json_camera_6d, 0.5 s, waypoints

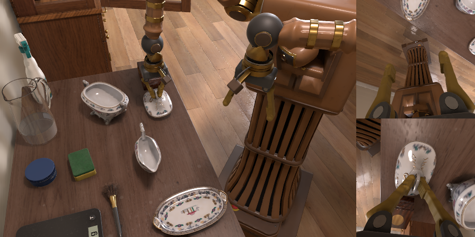R -82 -93 1118, 1 72 70, -95 22 -21, 5. L 178 -28 760, 1 72 70, -88 -33 35, 100. Camera 1542, 0 -72 -70
{"right": {"position": [-0.082, -0.093, 1.118], "rotation": [0.304, 0.662, -0.685, -0.953, 0.216, -0.214], "gripper": 0.005}, "left": {"position": [0.178, -0.028, 0.760], "rotation": [-0.481, 0.615, -0.625, -0.877, -0.332, 0.348], "gripper": 0.100}}

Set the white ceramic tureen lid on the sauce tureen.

{"right": {"position": [-0.101, -0.157, 1.051], "rotation": [0.449, 0.619, -0.645, -0.893, 0.297, -0.337], "gripper": 0.000}, "left": {"position": [0.178, -0.028, 0.760], "rotation": [-0.481, 0.614, -0.626, -0.877, -0.332, 0.347], "gripper": 0.100}}
